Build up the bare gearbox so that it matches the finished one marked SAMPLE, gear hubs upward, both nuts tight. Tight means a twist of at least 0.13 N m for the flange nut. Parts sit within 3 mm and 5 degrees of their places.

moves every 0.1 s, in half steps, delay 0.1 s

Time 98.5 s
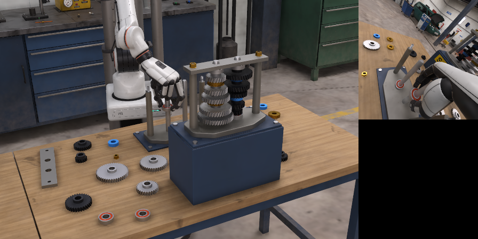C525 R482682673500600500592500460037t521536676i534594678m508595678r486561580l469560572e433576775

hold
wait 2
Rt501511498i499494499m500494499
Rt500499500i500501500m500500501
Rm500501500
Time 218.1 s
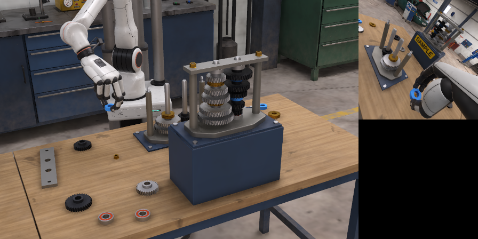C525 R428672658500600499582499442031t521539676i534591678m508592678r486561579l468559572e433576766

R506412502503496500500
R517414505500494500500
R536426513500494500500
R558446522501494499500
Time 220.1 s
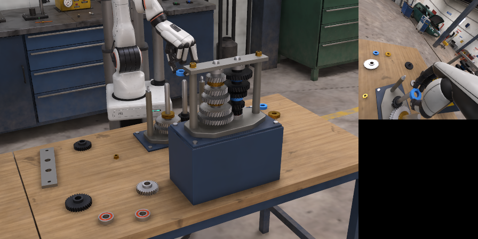C525 R497650681499600500591501460031t521540676i534591678m508592678r486561579l468559572e427578786

R506518502
hold
hold
R497498500t503528492
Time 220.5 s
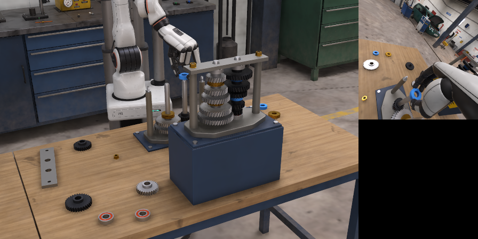C525 R499653682500600500591500460030t521540676i535591678m508592678r486561579l468559572e427577786

hold
R497502500t503527492i497485495
R499506499
R497508497t503526492
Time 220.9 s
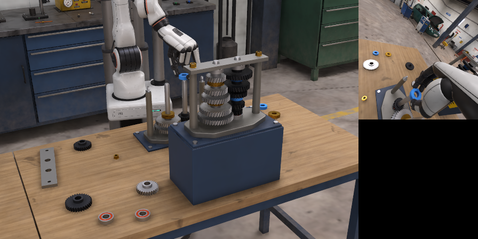C525 R499653682500600500591500460031t521539676i535591678m508592678r486561579l468559572e427578786

R499508499m500487495
R499508501t503527492
R499508501
R497508500t503528491i497485495m500486494
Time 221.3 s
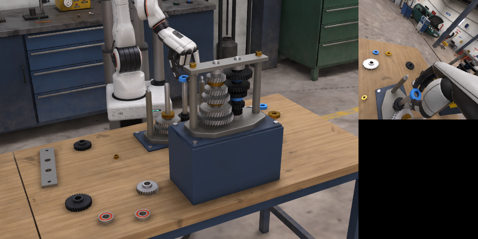C525 R499656682500600500591500460031t521539676i535591678m508592678r486561579l468559572e427577785

R497508500
R499508501
R499508501t504529491i497484495
R497508500
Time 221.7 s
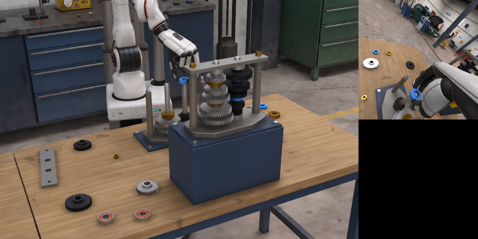C525 R499658682500600500591499460031t521539676i534591678m509592677r486561579l468559572e427577785

R497508500
R499508501
R499508501
R499510501
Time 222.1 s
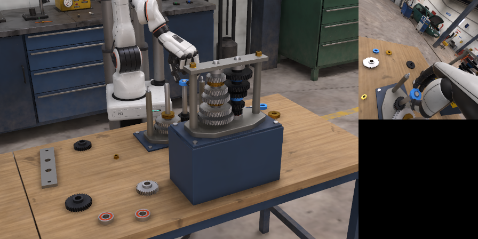C525 R499659682500600500591500460030t521539676i535591678m509592677r486561579l468559572e427577785

R499510501
R497510503
R496510502
R499510501
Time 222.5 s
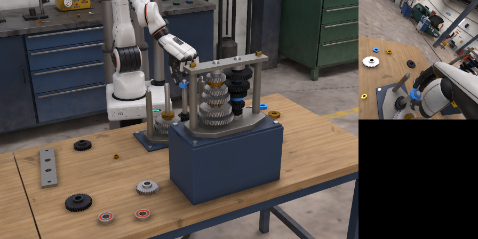C525 R499662682500600500591499460030t521539676i535591678m509592677r486561579l468559572e427577784

R499510501
R499510501
R499510501
R499510501
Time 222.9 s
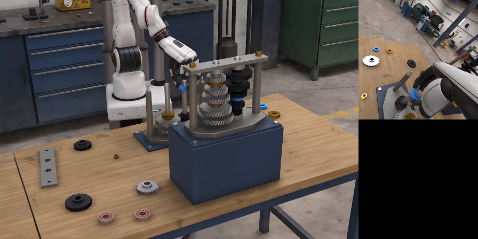C525 R499664682500600500591500460030t521539676i534591678m509592677r486561579l468559572e428577784

R499510501
R499510501
R499510501
R499510501
